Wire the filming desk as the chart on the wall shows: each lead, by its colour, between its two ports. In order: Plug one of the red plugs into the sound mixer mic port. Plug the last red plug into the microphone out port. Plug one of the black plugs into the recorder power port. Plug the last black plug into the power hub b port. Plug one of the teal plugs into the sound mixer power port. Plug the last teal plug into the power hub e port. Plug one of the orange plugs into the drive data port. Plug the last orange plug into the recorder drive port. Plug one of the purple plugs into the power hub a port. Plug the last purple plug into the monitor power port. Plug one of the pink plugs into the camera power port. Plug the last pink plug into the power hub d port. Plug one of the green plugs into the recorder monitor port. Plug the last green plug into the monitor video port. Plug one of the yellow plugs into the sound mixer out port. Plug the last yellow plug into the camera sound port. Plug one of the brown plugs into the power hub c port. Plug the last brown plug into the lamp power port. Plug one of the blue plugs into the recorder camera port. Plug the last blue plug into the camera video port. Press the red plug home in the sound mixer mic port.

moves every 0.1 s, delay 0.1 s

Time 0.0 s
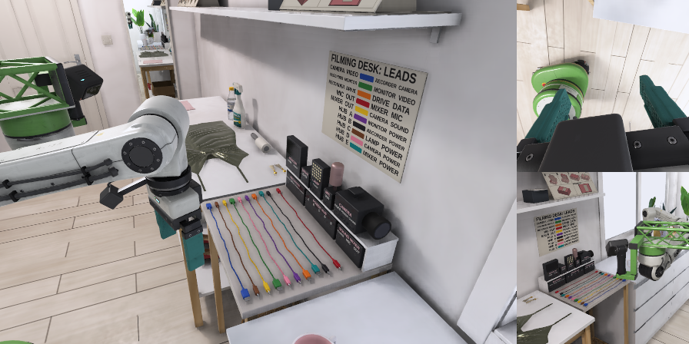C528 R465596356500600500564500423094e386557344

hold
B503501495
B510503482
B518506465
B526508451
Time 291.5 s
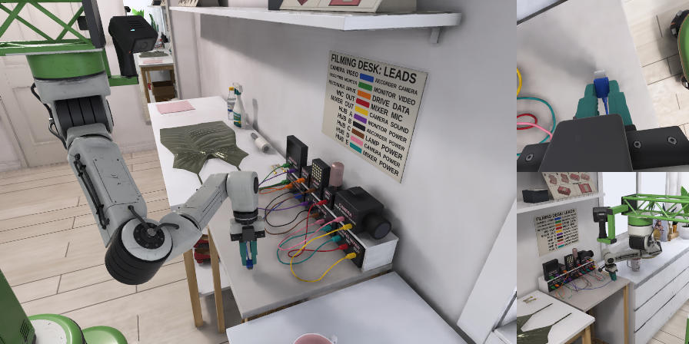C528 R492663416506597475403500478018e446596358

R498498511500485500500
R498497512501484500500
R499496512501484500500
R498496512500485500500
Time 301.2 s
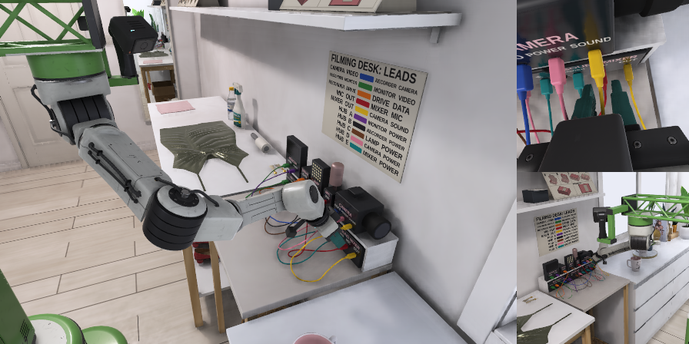C528 R560656428553582520535500406024e462585366

hold
hold
hold
R501501501
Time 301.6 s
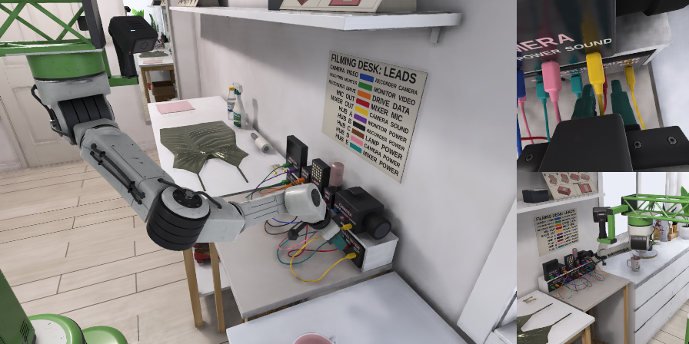C528 R560657428553582520535500406024e463586367

R502503501500500500503
R504505501
R505506501
R505507502
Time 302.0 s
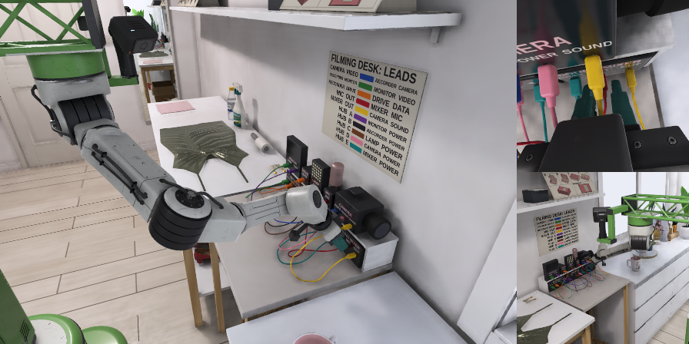C528 R562659429553582520535500406027e464587368

R504506502500500500494
R503504502
R502502501
R501501500500500500504
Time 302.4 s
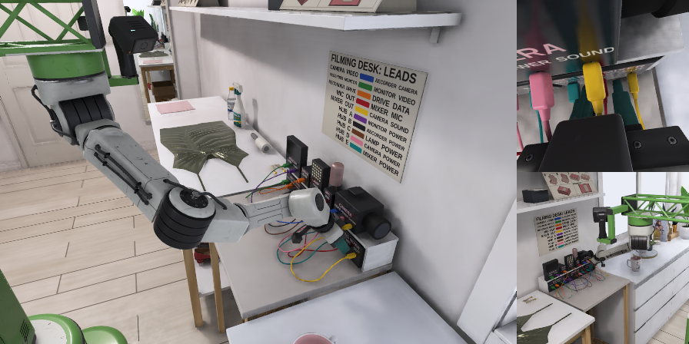C528 R563661429553582520535500406024e465588370

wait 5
R500500500500500500479
hold
hold
hold
hold
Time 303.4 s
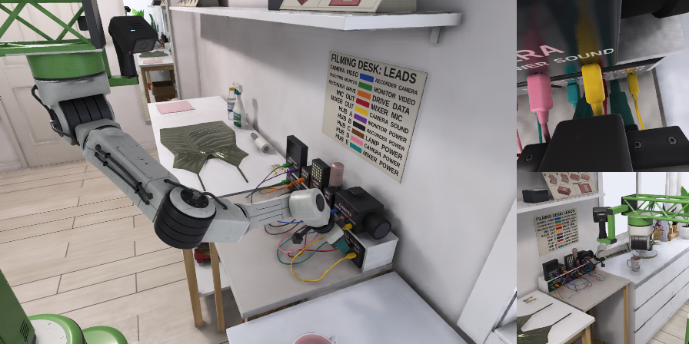C528 R563662429553582520535500406019e465588370

hold
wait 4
R501499501
R502499501
R503499501
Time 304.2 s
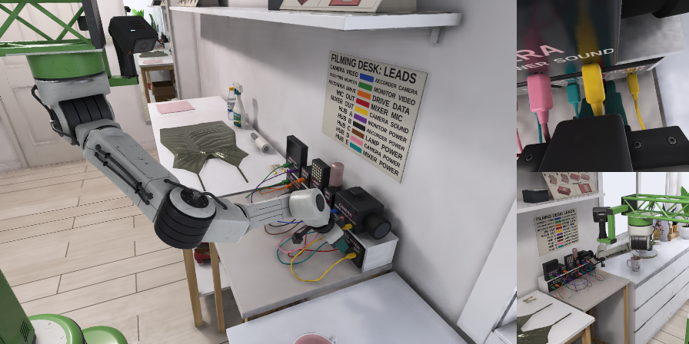C528 R563662429553582520535500406011e465588371

R504499502500500499500
R505499502
R505499502
hold
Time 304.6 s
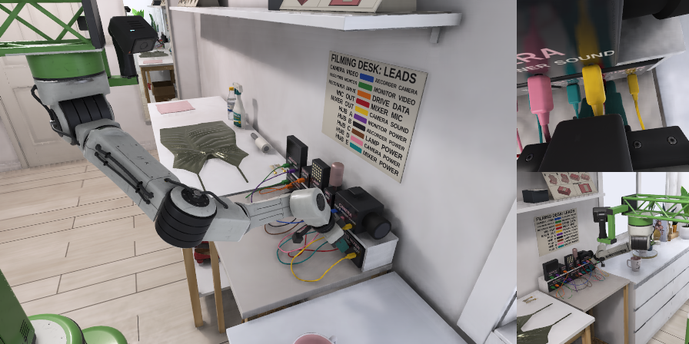C528 R564662429553583520535500406011e465588371

hold
R503499501
R501499500
R499499500
R498499500
hold
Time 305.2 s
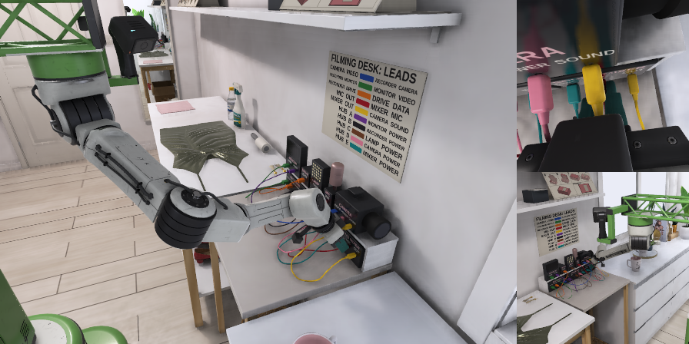C528 R564662429554582520535500406011e465589371

R498499500
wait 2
R499499500500499500515
R500500500500500500513
R500500500500500500500
hold
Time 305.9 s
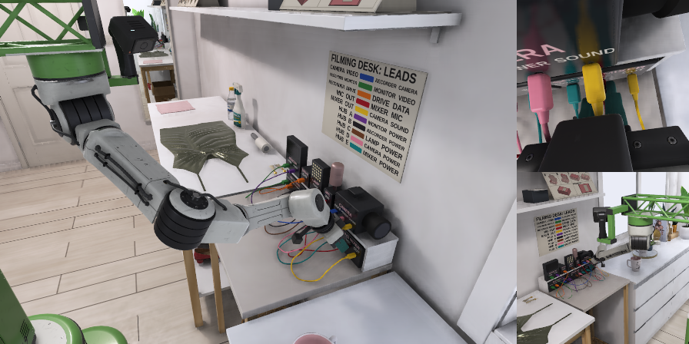C528 R564662429554582520535500406011e464589371

hold
hold
hold
hold
R497494499e500493496
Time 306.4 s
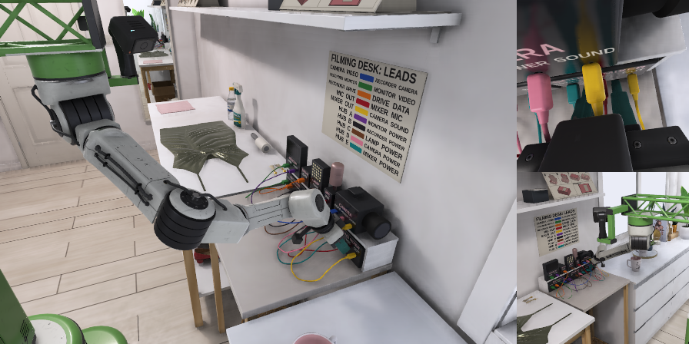C528 R564662429554582520535500406024e465589371

R493488497
R488481495
R484476495
R481471494
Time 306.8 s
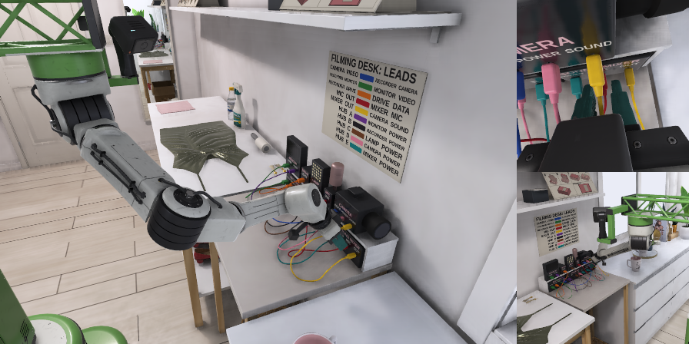C528 R559654428554582520535500406024e462584365

R481468493e489479480
R480469492
R479471492500500501504
R477474491
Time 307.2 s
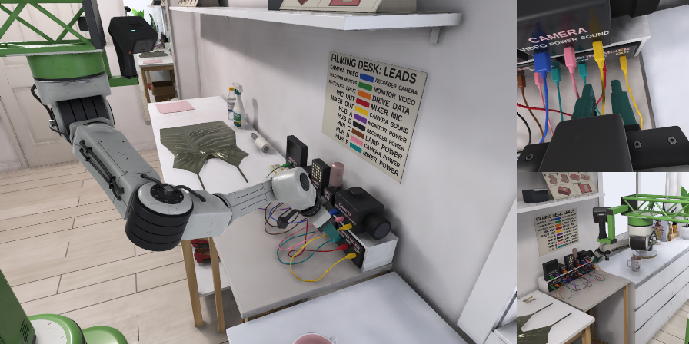C528 R550641424554582520535500406024e456576357

R475476490500500502512
R471479487499500502500e482478482
R467482486499500503507
R465486485499500503500
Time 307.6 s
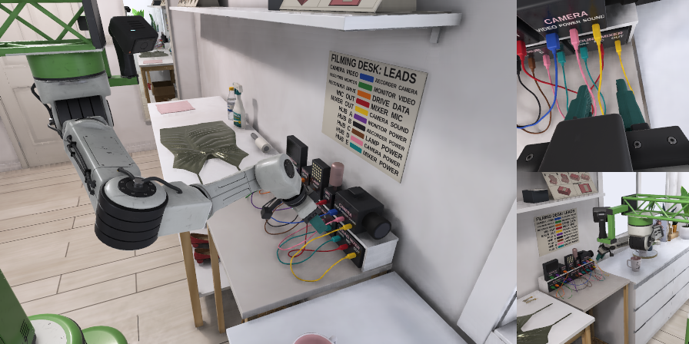C528 R538632419552583519535500406043e447568349

R466490485499499503506
R467494485499499503500
R467496484499500503506e475486486
R466497483499500503500
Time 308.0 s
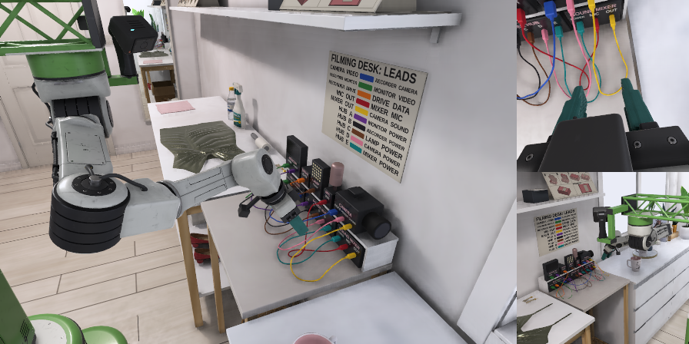C528 R523629413548586518535500406055e436563342

R465498482499500503504
R468499483499500503500
R474499485499500503500
R481500490
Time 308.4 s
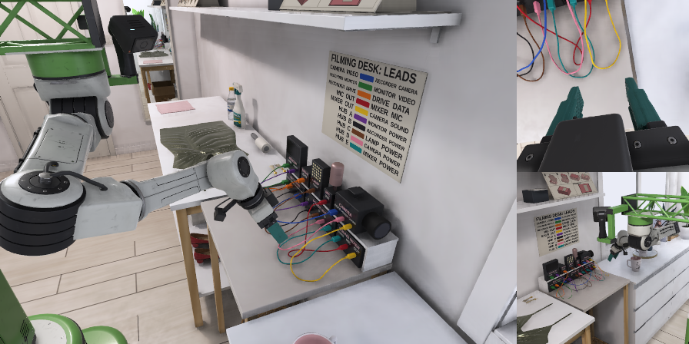C528 R509628406545588517535500406059e423559337

R488500494
R494500497
R499500499500500501505
hold
